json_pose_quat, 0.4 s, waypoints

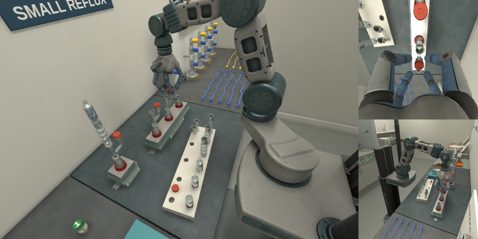R 557 -174 223, 0 0 -100, 72 -69 0, 48, tips 0 -33 157, 34 0 158, 0 34 158, -33 0 158. Base. Camera 193 390 604, 38 -65 -66, -89 -45 -7
{"arm": {"position": [0.557, -0.174, 0.223], "rotation": [0.002, 0.919, 0.394, -0.002], "gripper": 0.048, "thumb": [0.000, -0.033, 0.157], "index": [0.034, 0.000, 0.158], "middle": [0.000, 0.034, 0.158], "ring": [-0.033, 0.000, 0.158]}, "base": [0.000, 0.000, 0.000]}

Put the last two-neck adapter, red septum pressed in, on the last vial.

{"arm": {"position": [0.505, -0.113, 0.235], "rotation": [-0.001, 0.832, 0.555, -0.002], "thumb": [0.000, -0.034, 0.157], "index": [0.033, 0.000, 0.157]}}
